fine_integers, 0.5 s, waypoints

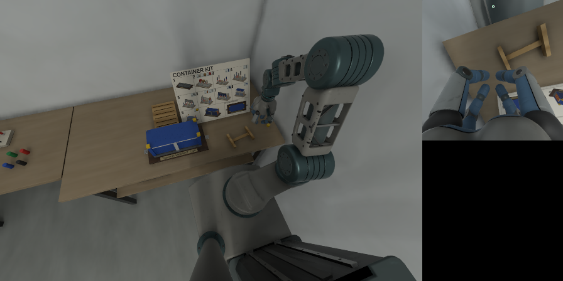R 395 -240 111, -1 -5 -100, 89 46 -4, 25, tips 0 -22 157, 22 0 157, 0 22 157, -22 0 158. Base. Head -17 62. Camera 1 144 787, 45 -14 -88, -29 -96 0
39485,-24038,11122,16264,26721,-771,2547,0,-2214,15730,2193,0,15703,0,2232,15730,-2233,0,15771,0,0,0,-2953,10808

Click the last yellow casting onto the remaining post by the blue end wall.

39703,-32257,8122,14824,27333,-1023,2517,0,-2234,15738,2176,0,15717,0,2159,15726,-2230,0,15725,-10,1,-3,-2921,10805
